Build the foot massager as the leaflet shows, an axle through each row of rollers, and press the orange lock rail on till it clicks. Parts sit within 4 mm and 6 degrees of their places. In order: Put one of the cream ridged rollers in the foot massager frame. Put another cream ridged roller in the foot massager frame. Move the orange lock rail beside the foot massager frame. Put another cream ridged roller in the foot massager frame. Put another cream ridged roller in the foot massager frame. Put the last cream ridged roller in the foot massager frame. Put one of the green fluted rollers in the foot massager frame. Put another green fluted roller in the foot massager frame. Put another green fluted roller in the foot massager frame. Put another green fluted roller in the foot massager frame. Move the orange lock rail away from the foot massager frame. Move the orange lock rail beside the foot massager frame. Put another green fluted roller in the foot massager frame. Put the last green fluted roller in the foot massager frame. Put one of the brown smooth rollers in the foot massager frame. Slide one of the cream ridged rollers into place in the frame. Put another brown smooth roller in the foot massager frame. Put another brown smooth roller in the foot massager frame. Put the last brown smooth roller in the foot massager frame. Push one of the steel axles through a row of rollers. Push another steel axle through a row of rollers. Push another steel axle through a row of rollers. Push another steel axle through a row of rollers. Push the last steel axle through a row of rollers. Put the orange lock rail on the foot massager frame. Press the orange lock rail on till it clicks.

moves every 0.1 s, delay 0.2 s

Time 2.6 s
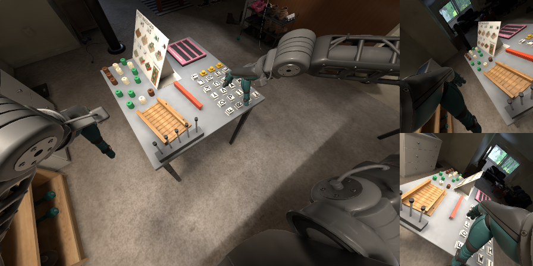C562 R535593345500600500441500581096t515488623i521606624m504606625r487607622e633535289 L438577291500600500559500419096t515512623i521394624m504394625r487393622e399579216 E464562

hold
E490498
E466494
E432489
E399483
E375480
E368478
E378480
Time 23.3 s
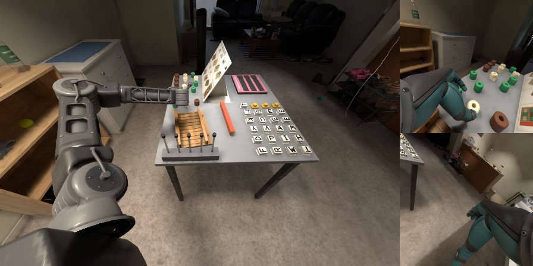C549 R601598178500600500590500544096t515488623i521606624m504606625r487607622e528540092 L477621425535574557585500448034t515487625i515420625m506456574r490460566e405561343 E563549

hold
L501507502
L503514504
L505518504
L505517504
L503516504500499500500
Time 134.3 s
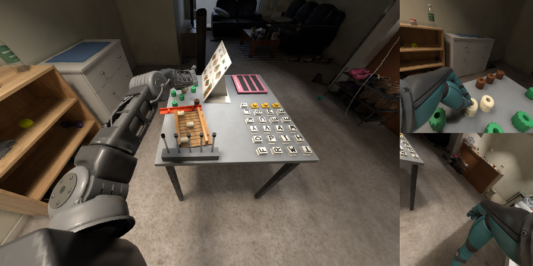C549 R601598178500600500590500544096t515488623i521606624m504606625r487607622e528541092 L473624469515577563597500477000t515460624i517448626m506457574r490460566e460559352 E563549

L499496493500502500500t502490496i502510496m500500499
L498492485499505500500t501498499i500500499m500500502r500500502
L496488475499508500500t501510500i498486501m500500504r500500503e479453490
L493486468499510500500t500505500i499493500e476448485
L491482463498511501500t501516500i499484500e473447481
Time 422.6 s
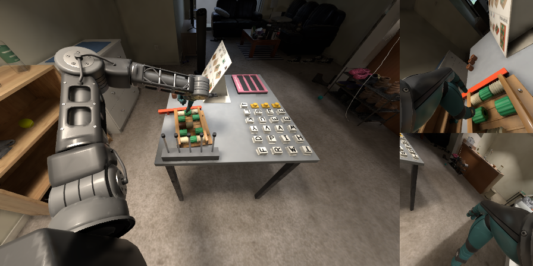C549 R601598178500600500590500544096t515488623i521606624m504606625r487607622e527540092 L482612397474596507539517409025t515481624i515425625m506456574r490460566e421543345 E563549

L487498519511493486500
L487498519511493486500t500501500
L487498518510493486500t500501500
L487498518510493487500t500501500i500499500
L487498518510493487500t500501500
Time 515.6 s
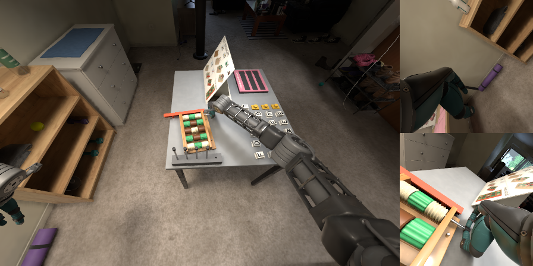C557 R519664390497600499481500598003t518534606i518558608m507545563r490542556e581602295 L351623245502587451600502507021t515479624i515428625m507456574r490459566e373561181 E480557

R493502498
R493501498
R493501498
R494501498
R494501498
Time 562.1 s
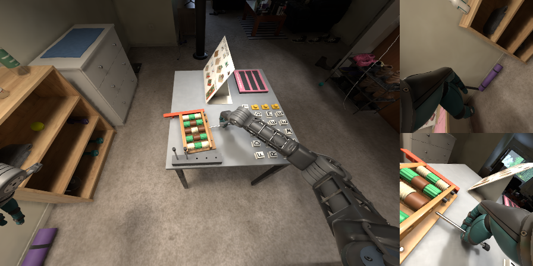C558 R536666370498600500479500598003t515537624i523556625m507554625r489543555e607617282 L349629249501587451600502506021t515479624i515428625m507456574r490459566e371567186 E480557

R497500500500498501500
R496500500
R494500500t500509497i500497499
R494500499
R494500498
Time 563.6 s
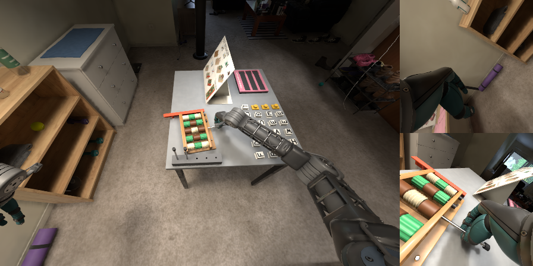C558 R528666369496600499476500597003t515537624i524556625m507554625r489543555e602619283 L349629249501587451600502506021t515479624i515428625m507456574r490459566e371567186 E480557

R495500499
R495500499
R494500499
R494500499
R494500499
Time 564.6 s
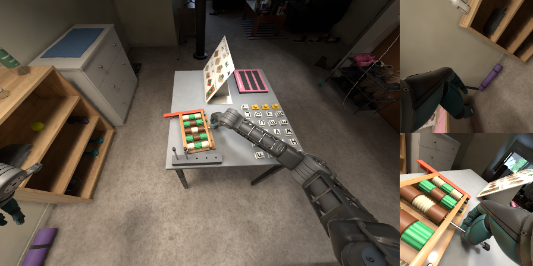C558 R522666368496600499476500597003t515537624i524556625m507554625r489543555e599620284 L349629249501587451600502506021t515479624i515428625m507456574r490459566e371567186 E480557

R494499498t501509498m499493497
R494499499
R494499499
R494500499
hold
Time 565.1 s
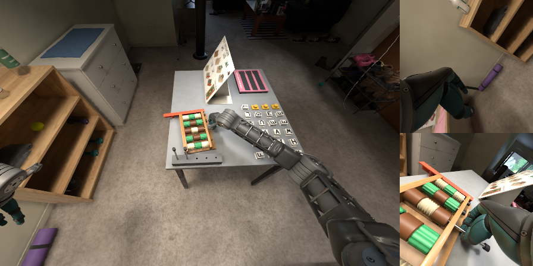C558 R519666367496600499476500597003t515537625i524556625m507554625r489543555e597621285 L349629249501587451600502506021t515479624i515428625m507456574r490459566e371567186 E480557

hold
hold
Rt500507498i500498500m499496498
Rt500502499i500499500m500499499
Rt500499500i500501500m500501500
Rt500497500i500503500m500503500
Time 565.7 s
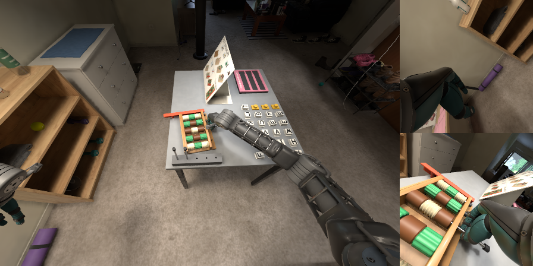C558 R518666367496600499476500597003t516537625i524556625m507554625r489543555e596621285 L349629249501587451600502506021t515479624i515428625m507456574r490459566e371567186 E480557

Rt500495500i500505500m500505500
Rt500493500i500508500m500509500r500498504
Rt500496499i500505499m500507500r500499505
Rm500504500r500500507
Rt500501499r501499506
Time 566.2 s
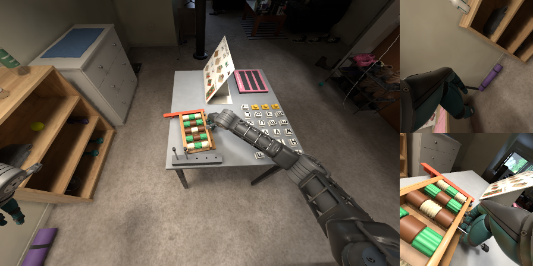C558 R518666367496600499476500597017t515530625i524562626m507561625r489542557e596621285 L349629249501587451600502506021t515479624i515428625m507456574r490459566e371567186 E480557

Rr501499505
R501500500t500499500i500501500m500501500
R506500501500501499500
R513500502500503498500t500497500i500503500m499503500r500500501
R520499504500504498500
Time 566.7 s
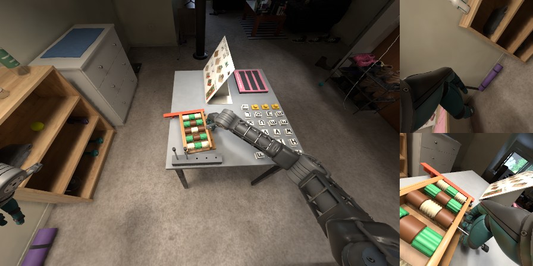C558 R518666367496600499476500597018t515530624i524564625m507564625r490541565e596621285 L349629249501587451600502506021t515479624i515428625m507456574r490459566e371567186 E480557

R525499505500504498500
R527499505e517492498
R526500505
R526500506
R525501505
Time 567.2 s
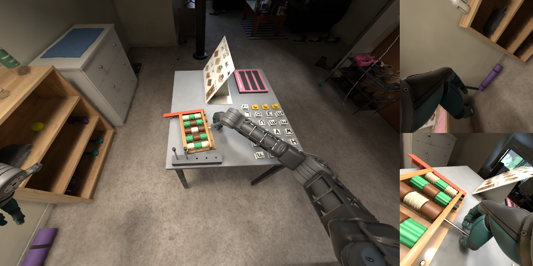C558 R528666369499600500481500598024t515527624i524567625m506566625r490541566e601619284 L349629249501587451600502506021t515479624i515428625m507456574r490459566e371567186 E480557

R522500504
R517500503t500504500i500496500m500496500
R510499500i500492500
R504500496t500504500i500497500m500496500
Rt500503500i500497500m500496500
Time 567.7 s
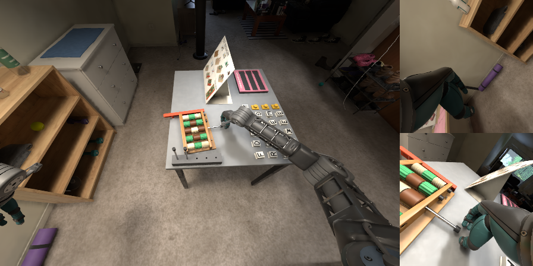C557 R541660368499600500481500598023t515528624i524566625m506566625r490541566e610610279 L351623245502587451600502507021t515479624i515428625m507456574r490459566e373561182 E480557

R500501498t500503500i500498500m500496500
R500500500t499503500
Rt499503500i500496500m500496500
Rt500503500i500496500m500496500
Rt500503500m500496500
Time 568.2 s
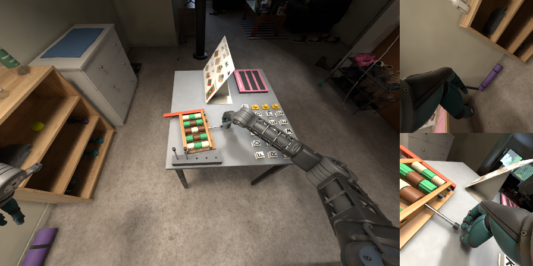C557 R542660367499600500481500598011t515533624i524559625m506559625r490541566e611610278 L351623245502587451600502507021t515479624i515428625m507456574r490459566e373561182 E480557

Rt500504500i500496500m500495500
Ri500496500m500496500
Rt500498500i499496500m500496500
Rt500501500i499500500m500499500
Rt501505499i499499500m500498499r500500499
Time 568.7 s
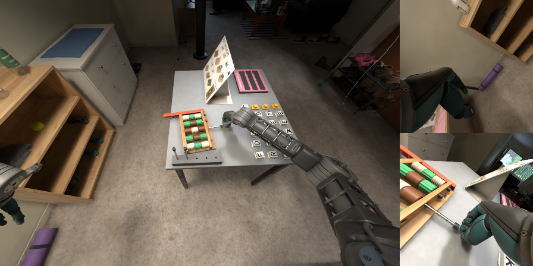C557 R542660367499600500481500598000t515538624i524554625m506553625r490541566e611610278 L351623245502587451600502507021t515479624i515428625m507456574r490459566e373561182 E480557

Rt501511497i499497499m500497498r500500497
Rt501511496i499496498m500496497
Ri499496498m500496498r500500497
Rr500500497
Rr500500497
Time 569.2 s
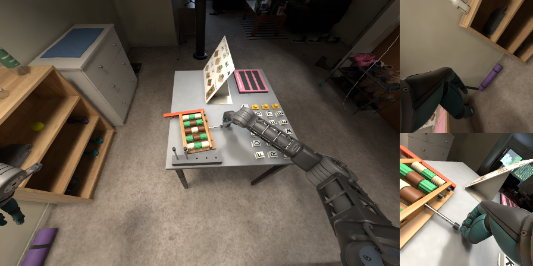C557 R542660367499600500481500598000t516543623i523552625m506550624r490541564e611610278 L351623245502587451600502507021t515479624i515428625m507456574r490459566e373561182 E480557

R499500499r500500497
R497499498r500500497
R495499498
R494499499r500501498
R494500499r500501498
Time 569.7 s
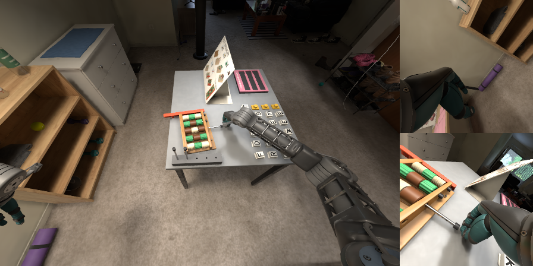C557 R541660366499600500481500598000t516543623i523552625m506550624r490541559e611610278 L351623245502587451600502507021t515479624i515428625m507456574r490459566e373561182 E480557

R494500499
R494500498r500501499
R494500498
R493500498r499501499
R493500499
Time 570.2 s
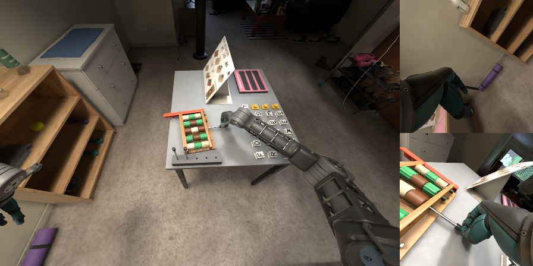C557 R539660366499600500481500598000t516543623i523552625m506550624r490542556e610611278 L351623245502587451600502507021t515479624i515428625m507456574r490459566e373561182 E480557

R494500499
R495500499
R494500499
R494500499
R494501499
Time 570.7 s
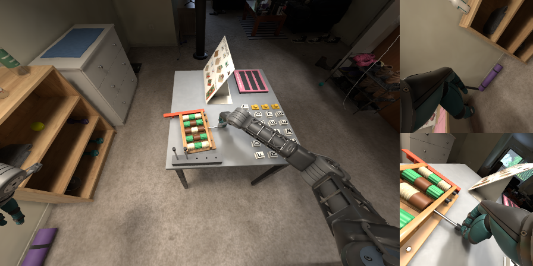C557 R535660365499600500481500598000t516543623i523552625m506550624r489543556e607612279 L351623245502587451600502507021t515479624i515428625m507456574r490459566e373561182 E480557

R494501499
R493500499
R493500499
R494500499
R495500499
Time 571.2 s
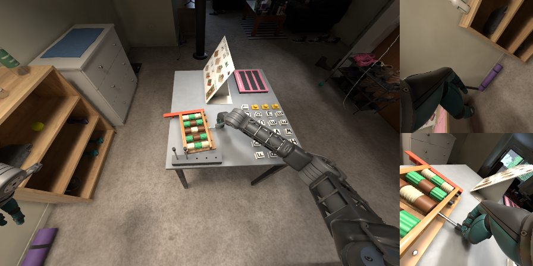C557 R532660365499600499481500598000t516543623i523552625m506550624r489543556e606612279 L351623245502587451600502507021t515479624i515428625m507456574r490459566e373561182 E480557

R494500499
R494500499
R494500498
R494500498
R494500499
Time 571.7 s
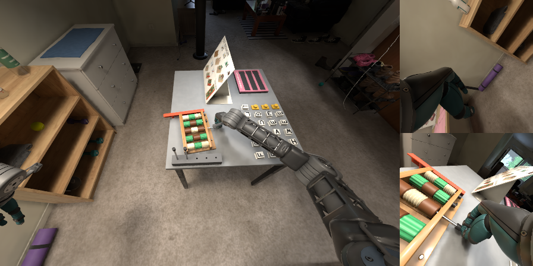C557 R529660364499600500481500598000t516543623i523552625m506550624r489543556e604613280 L351623245502587451600502507021t515479624i515428625m507456574r490459566e373561182 E480557

R494500499
R494500499
R494500498
R494500498
R494500499
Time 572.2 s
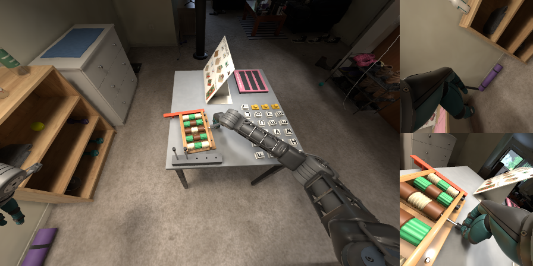C557 R526660363499600500481500598000t516543623i523552625m506550624r489543556e601614281 L351623245502587451600502507021t515479624i515428625m507456574r490459566e373561182 E480557

R494500499
R494500499
R494500498
R494500499
R494500499
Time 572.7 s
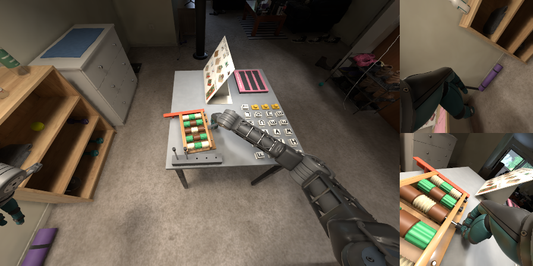C557 R524660363499600499481500598000t516543623i523552625m506550624r489543556e600615281 L351623245502587451600502507021t515479624i515428625m507456574r490459566e373561182 E480557

R494500499
R494500499
R494500499
R495500500
R497500500
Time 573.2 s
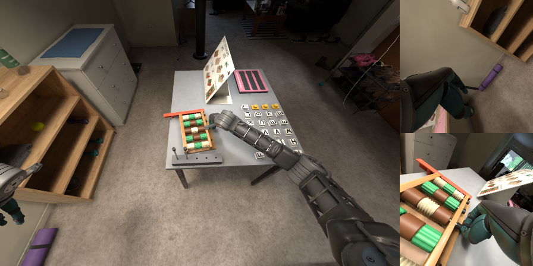C557 R520660362499600500481500598000t516543623i523552625m506550624r489543556e597615282 L351623245502587451600502507021t515479624i515428625m507456574r490459566e373561182 E480557

hold
hold
hold
hold
hold
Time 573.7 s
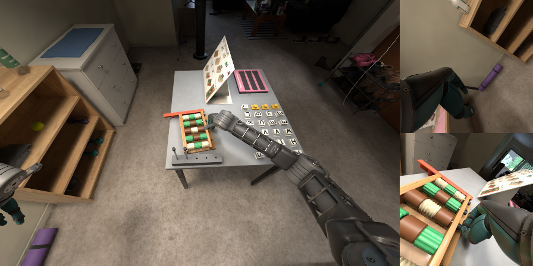C557 R519660362499600500481500598000t516543623i523552624m506550624r489543556e597615282 L351623245502587451600502507021t515479624i515428625m507456574r490459566e373561182 E480557

hold
hold
hold
hold
hold
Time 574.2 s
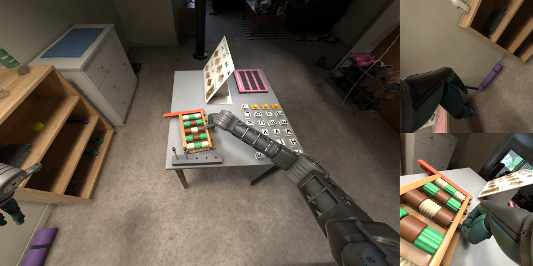C557 R519660362499600500481500598000t516543623i523552624m506550624r489543556e597615282 L351623245502587451600502507021t515479624i515428625m507456574r490459566e373561182 E480557

hold
hold
hold
hold
hold
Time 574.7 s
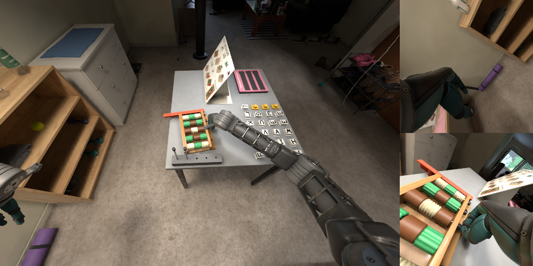C557 R519660362499600500481500598000t516543623i523552624m506550624r489543556e597615282 L351623245502587451600502507021t515479624i515428625m507456574r490459566e373561182 E480557

hold
hold
hold
hold
hold
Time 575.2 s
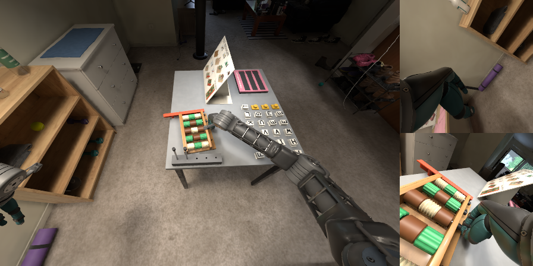C557 R519660362499600500481500598000t516543623i523552624m506550624r489543556e597615282 L351623245502587451600502507021t515479624i515428625m507456574r490459566e373561182 E480557

R505496501
R510491501501500499500t500503499i500499499m500500499r501499502
R515486501503498498500t500496501i501504501m500506501r501499505e516491500
R516485499506495496500t499491502i501508501m500510501r501498509
R514487497509492494500t499490502i501508501m500510501r500498508
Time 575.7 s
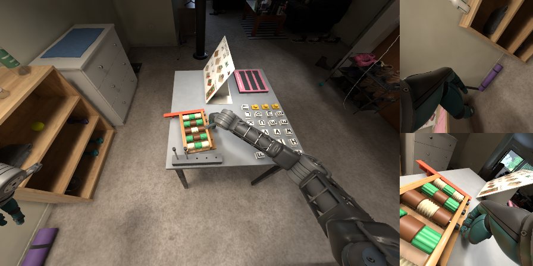C557 R521658362500600500481500598000t516543623i523552624m506550624r489543556e598615282 L351623245502587451600502507021t515479624i515428625m507456574r490459566e373561182 E480557

R510492495511490493500t500492501i500506500r500499505
R508495495512489493500t500495500i500504500m500504500r500500502
R509496495513489492500t500496500i500504500m500503500r500500501
R510497494513489492500i500503500
R510497494513489492500t500497500i500503500m500503500
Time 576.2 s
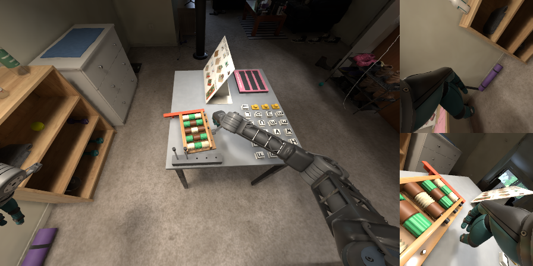C557 R528652362508598517467487593014t515532624i524561625m506562625r490540565e608611279 L351623245502587451600502507021t515479624i515428625m507456574r490459566e373561181 E480557

R508497494512489492500
R506496494512489492500t500498500
R503495491513489493500
R499495489513489493500
R494496486512489492500
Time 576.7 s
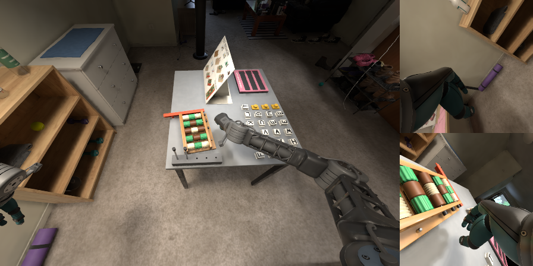C557 R532650360516590541447473580022t515529624i524565625m506565625r490540566e617608275 L351623245502587451600502507021t515479624i515428625m507456574r490459566e373561181 E480557

R491495486512489492500
R489494485513489492500
R489494485513489492500
R488495485513489492500
R488495485513489493500
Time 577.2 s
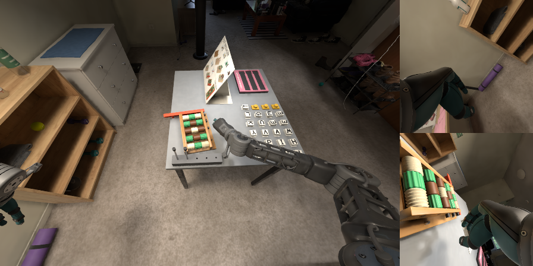C557 R530647354518576563428466561022t515528624i524565625m506565625r490540566e622607271 L351623245502587451600502507021t515479624i515428625m507456574r490459566e373561181 E480557

R488496485513489493500
R488496485512489492500
R488496485512489492500e503498498
R488496484513489492500e503498498
R487498479513489492500
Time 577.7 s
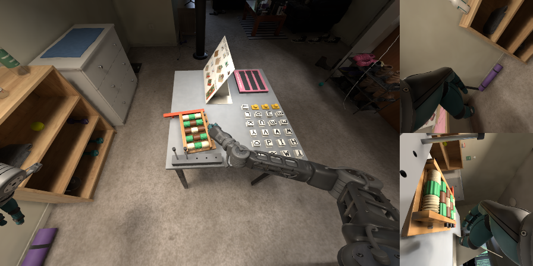C557 R523644347513557581414466538022t515528624i524565625m506565625r490540566e623608268 L351623245502587451600502507021t515479624i515428625m507456574r490459566e373561182 E480557

R485500474512489492500
R482502467512489493500
R481503463513489493500
R481505460512490493500
R480505460512490493500
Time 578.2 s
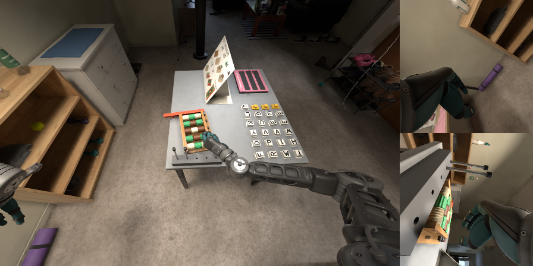C557 R516642335502536593405473513022t515528624i524565625m506565625r490540566e624609266 L351623245502587451600502507021t515479624i515428625m507456574r490459566e373561182 E480557

R480505461512489492500
R479505461512489492500e495509497
R478504463512489493500e492510498
R475504466512490493500e489512498
R472506475510491494500e484514500
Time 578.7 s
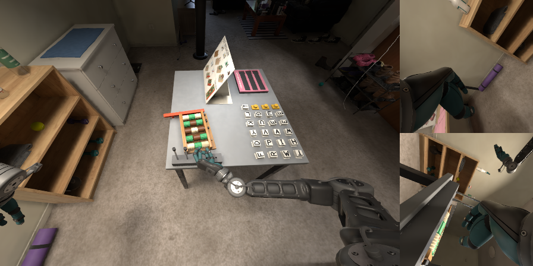C557 R505644315487516598402486490022t515528624i524565625m506565625r490540566e622614262 L351623245502587451600502507021t515479624i515428625m507456574r490459566e373561182 E480557

R471506485508493495500
R474504493506495496500
R480503496504496497500
R489502499
hold
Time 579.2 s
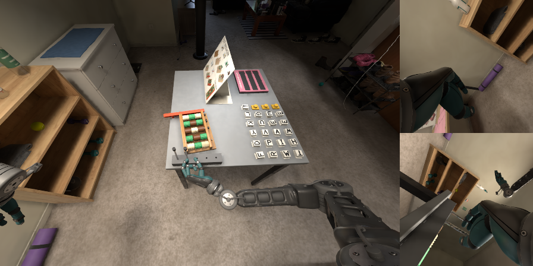C557 R490645304474501597403499474022t515528624i524565625m506565625r490540566e613622263 L351623245502587451600502507021t515479624i515428625m507456574r490459566e373561182 E480557

R500500500
hold
R500500500t500502500
R499501505t500501500i500499500m500499500
R498501510t500501500m500500501
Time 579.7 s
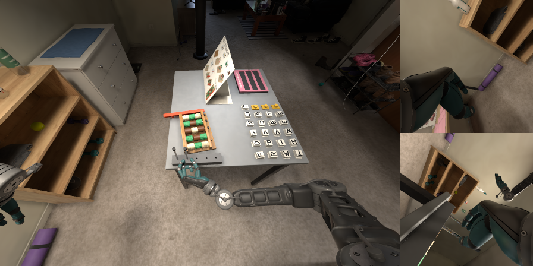C557 R488646303473501596404500473022t515528624i524565625m506565625r490540566e612623263 L351623245502587451600502507021t515479624i515428625m507456574r490459566e373561182 E480557

R497500513t501505499i499498500m500498500r500500499
R497499513t500502500i500497500m500497500r499500500
R497499512t500504499i500498500m500498499r500500499
R497500511t500498500i501500500r500500501
R498501507t500503499i500498499m500498499r501500500
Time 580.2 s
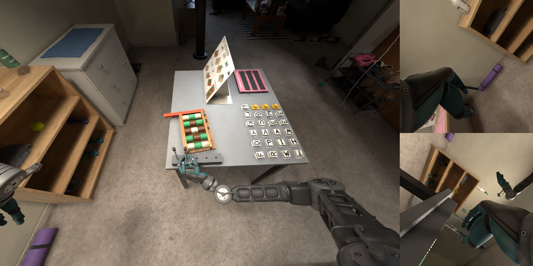C557 R487646308473501596404500473016t515532624i524563625m506563625r490540565e611622265 L351623245502587451600502507021t515479624i515428625m507456574r490459566e373561182 E480557

Rt500498501i499500500m500501501r500500501
Rt500503500i499498500m500499500r500500499
Rt501506498i499497499m500498499r500500497
Rt500504500i500496500m500495500r500500501
Rr500500501
Ri501498501m500497501
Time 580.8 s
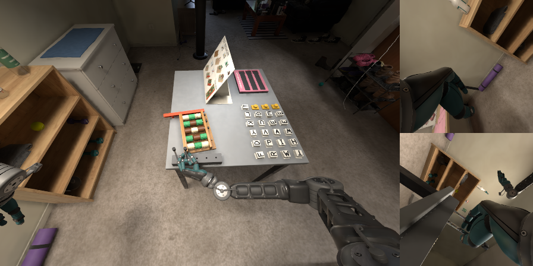C557 R486646311473501596404500473010t516536623i523560625m506561624r490540564e610622265 L351623245502587451600502507021t515479624i515428625m507456574r490459566e373561182 E480557

R500500501t500502500i501496500m500496500
Rt500504500i500495500m500495500
Rt500499500i500495500m500495500
Rt500503499i499499499m500499499
Rt501508497i499498498m500498498r500501498
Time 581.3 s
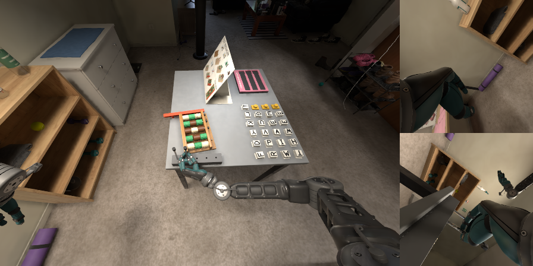C557 R486646311473501596404500473005t515536624i524556626m506556626r490540566e610622266 L351623245502587451600502507021t515479624i515428625m507456574r490459566e373561182 E480557

Rt501511497r500500497
Ri499497499m500497498
Rt500508498i499496499r500500497
R500496500i499495499m499495498r500500497
R501488499
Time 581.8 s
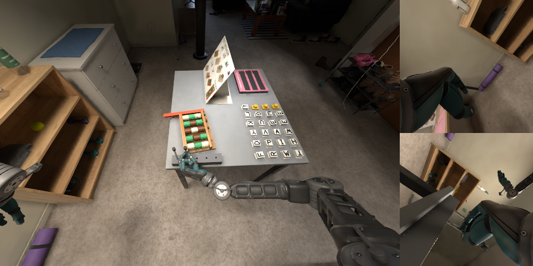C557 R486646311473501596404500473004t515537624i524556625m507556625r490540563e610622265 L351623245502587451600502507021t515479624i515428625m507456574r490459566e373561182 E480557

R501481500r500500497
R500479500
R500478501e502492508
R501478502499501501500m500497498r500501498e502492508
R505482505496503503500e503494505
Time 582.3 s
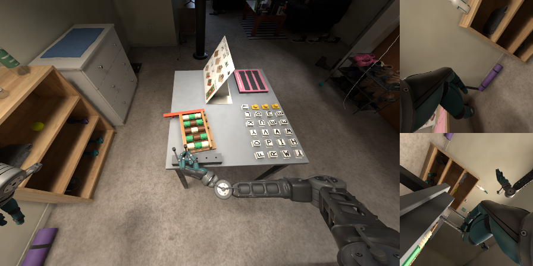C557 R486640311473501596404500473004t515537624i523556626m506556625r490541559e611621267 L351623245502587451600502507021t515479624i515428625m507456574r490459566e373561182 E480557

R511490509493507505500e504497500
R515495512490509507500r500501499
R517497513488511508500
R518497515487511508500
R518497515487511508500r499501499
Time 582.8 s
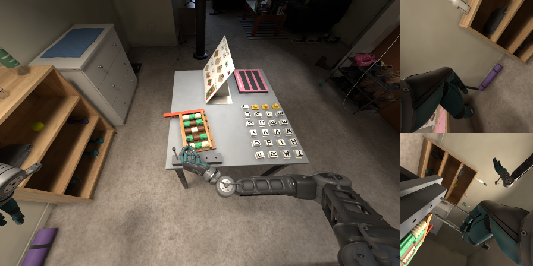C557 R490633314480508598402492481004t515537624i523556626m506556625r490542557e613618268 L351623245502587451600502507021t515479624i515428625m507456574r490459566e373561182 E480557

R518497516487512508500
R517497516487512508500
R517497516487511508500
R518497515487511508500
R519497515487511507500
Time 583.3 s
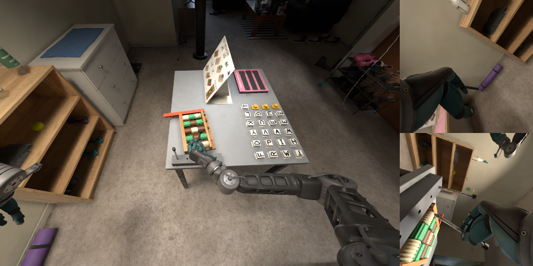C557 R500632322497529596403476505004t515537624i523556626m506556625r489543556e615617267 L351623245502587451600502507021t515479624i515428625m507456574r490459566e373561181 E480557

R518497515487512507500
R518496515487512508500e503494504
R517497515487511508500
R518497516488511508500
R518498517488512508500
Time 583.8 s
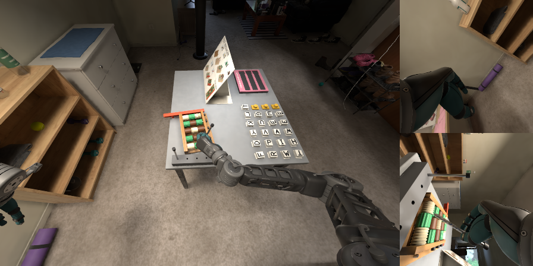C557 R510632329510551585411467530004t515537624i523556626m506556625r489543556e617615268 L351623245502587451600502507021t515479624i515428625m507456574r490459566e373561182 E480557

R518499516487512508500
R518501516487511508500
R518503516487511508500
R517507515487511508500
R515509514487511507500
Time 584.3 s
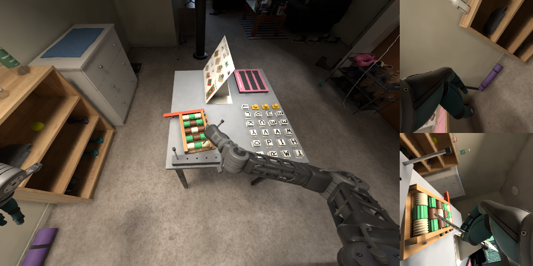C557 R519632337517571569424465555004t515537624i523556626m506556625r489543556e619613269 L351623245502587451600502507021t515479624i515428625m507456574r490459566e373561182 E480557

R514512513488511507500
R514512513488511508500
R516513513488511508500e501497502
R516511513488511508500m500497499
R516511514487511507500
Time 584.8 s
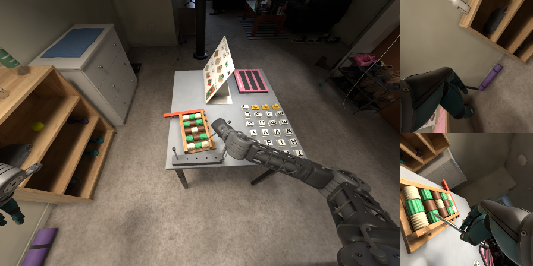C557 R528638344517588545443471577004t515537624i523556625m506556625r489543556e619612269 L351623245502587451600502507021t515479624i515428625m507456574r490459566e373561181 E480557

R516511513487511507500
R516512513488511508500
R517512513488510508500
R516513513488510508500
R514513513488511507500
